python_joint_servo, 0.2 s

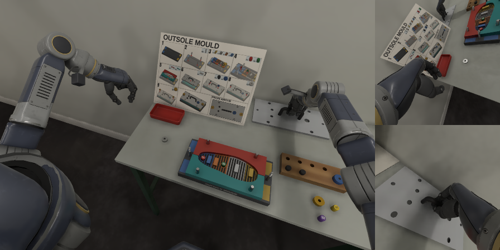R joints 9 71 -51 20 44 -47 6, 766 -200 34, 0 0 -100, 100 4 0, 0, tips 16 44 123, 24 51 126, 4 48 123, -12 47 122, -28 58 110. L joints 71 64 -54 80 83 -92 -47, 486 401 163, 0 0 -100, -71 71 0, 24, tips 15 -27 125, 23 -66 125, 7 -66 125, -10 -40 66, -21 -39 59. Torso joints 570. Base. Camera 107 27 607, 60 22 -77, 34 -94 0
right.servo_j([0.153, 1.239, -0.888, 0.345, 0.762, -0.820, 0.107])
right.gripper.move(0.000)
right.move_thumb(0.016, 0.044, 0.123)
right.move_index(0.024, 0.051, 0.126)
right.move_middle(0.004, 0.048, 0.123)
right.move_ring(-0.012, 0.047, 0.122)
right.move_little(-0.028, 0.058, 0.110)
left.servo_j([1.246, 1.115, -0.937, 1.388, 1.455, -1.606, -0.817])
left.gripper.move(0.024)
left.move_thumb(0.015, -0.027, 0.125)
left.move_index(0.023, -0.066, 0.125)
left.move_middle(0.007, -0.066, 0.125)
left.move_ring(-0.010, -0.040, 0.066)
left.move_little(-0.021, -0.039, 0.059)
torso.move(0.570)
base.move(0.000, 0.000, 0.000)

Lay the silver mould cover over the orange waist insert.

right.servo_j([0.155, 1.238, -0.889, 0.352, 0.760, -0.823, 0.111])
right.move_thumb(0.019, 0.072, 0.107)
right.move_index(0.019, 0.030, 0.116)
right.move_middle(0.005, 0.043, 0.120)
right.move_ring(-0.012, 0.048, 0.122)
right.move_little(-0.027, 0.055, 0.108)
left.move_little(-0.022, -0.039, 0.059)
